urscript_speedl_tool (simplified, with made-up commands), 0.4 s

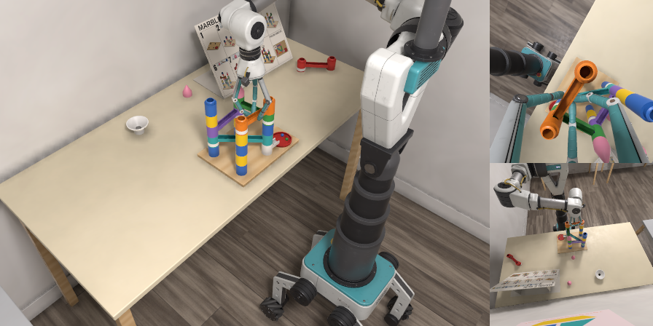R 27 895 1091, 6 100 -6, -75 8 66, 15, tips 0 -23 199, 7 7 197, -7 7 196. Base. Camera 1873, 0 71 70, 100 0 0

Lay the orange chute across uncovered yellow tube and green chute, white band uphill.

speedl(in_tool([0.001, -0.001, -0.004, 0.00, 0.00, 0.00]), a=5)
rq_move(232)
set_thumb([0.000, -0.050, 0.015])
set_index([0.005, 0.033, 0.006])
set_middle([-0.005, 0.035, 0.006])
set_base([0.000, 0.000, 0.000])
